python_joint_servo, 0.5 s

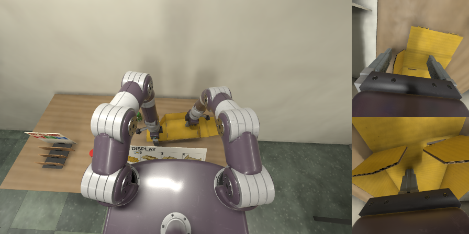R joints -9 67 36 55 37 26 -122, 473 -66 18, -3 26 -97, -99 -12 0, 0. L joints -10 55 34 93 6 -2 -79, 369 135 45, 0 0 -100, 99 13 0, 94. Torso joints 855. Base. Camera 6 3 915, 51 1 -86, 3 -100 0
right.servo_j([-0.154, 1.167, 0.628, 0.965, 0.638, 0.452, -2.126])
right.gripper.move(0.000)
left.servo_j([-0.175, 0.954, 0.591, 1.629, 0.109, -0.031, -1.378])
left.gripper.move(0.094)
torso.move(0.855)
base.move(0.000, 0.000, 0.000)

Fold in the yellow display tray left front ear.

right.servo_j([-0.153, 1.204, 0.621, 0.938, 0.644, 0.452, -2.133])
left.servo_j([-0.160, 1.048, 0.445, 1.604, -0.046, 0.047, -1.238])
torso.move(0.854)
